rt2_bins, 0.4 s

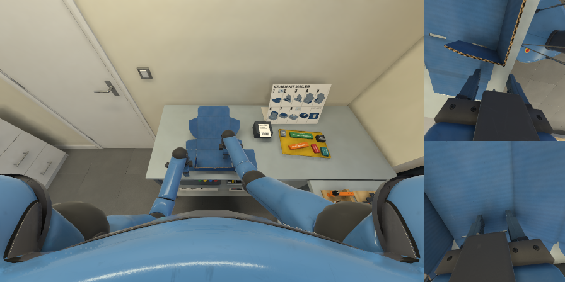R 546 -93 15, 0 0 -100, 100 2 0, 50. L 418 158 40, 1 -1 -100, -100 -5 -1, 60. Base. Head 0 58. Camera 96 0 904, 53 0 -85, 0 -100 0

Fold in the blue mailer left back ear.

0 128 128 128 128 128 128 119 143 144 138 109 118 170 108 128 128 128 128 128
